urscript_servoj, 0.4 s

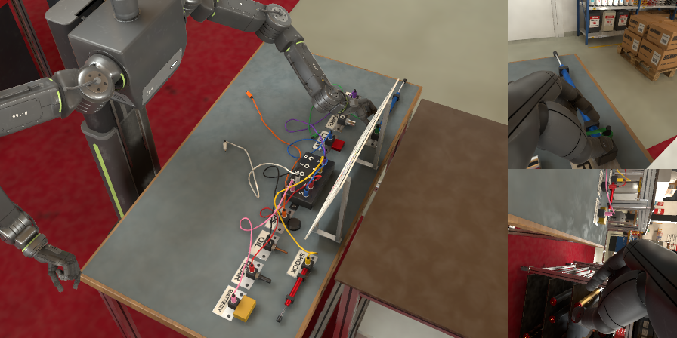R joints 50 121 -131 112 -106 -42 123, 156 -555 120, 44 -55 -71, 78 62 0, 12, tips 13 22 105, 13 57 105, 6 36 62, -8 34 56, -18 33 50. L joints 50 42 -77 72 5 -65 158, 643 361 69, 69 -6 -72, -9 -100 0, 11, tips 13 -23 105, 14 -56 105, 6 -38 57, -8 -34 49, -18 -33 46. Torso joints 762. Base. Camera 900 -896 1381, -31 55 -78, 89 46 -3
servoj([0.8784, 2.1109, -2.2791, 1.9552, -1.8565, -0.7371, 2.1456]) # right
rq_move(216) # right
set_thumb([0.013, 0.022, 0.105]) # right
set_index([0.013, 0.057, 0.105]) # right
set_middle([0.006, 0.036, 0.062]) # right
set_ring([-0.008, 0.034, 0.056]) # right
set_little([-0.018, 0.033, 0.050]) # right
servoj([0.8683, 0.7301, -1.3375, 1.2589, 0.0927, -1.1264, 2.7566]) # left
rq_move(220) # left
set_thumb([0.013, -0.023, 0.105]) # left
set_index([0.014, -0.056, 0.105]) # left
set_middle([0.006, -0.038, 0.057]) # left
set_ring([-0.008, -0.034, 0.049]) # left
set_little([-0.018, -0.033, 0.046]) # left
set_torso([0.762])
set_base([0.000, 0.000, 0.0000])

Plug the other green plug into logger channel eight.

rq_move(215) # right
set_middle([0.005, 0.037, 0.062]) # right
set_ring([-0.008, 0.034, 0.055]) # right
servoj([0.8649, 0.9200, -1.2833, 1.6127, 0.1462, -1.3010, 2.7181]) # left
rq_move(219) # left
set_thumb([0.013, -0.022, 0.105]) # left
set_index([0.014, -0.057, 0.105]) # left
set_middle([0.005, -0.037, 0.061]) # left
set_ring([-0.008, -0.034, 0.053]) # left
set_little([-0.018, -0.033, 0.047]) # left
set_base([0.000, 0.000, -0.0001])
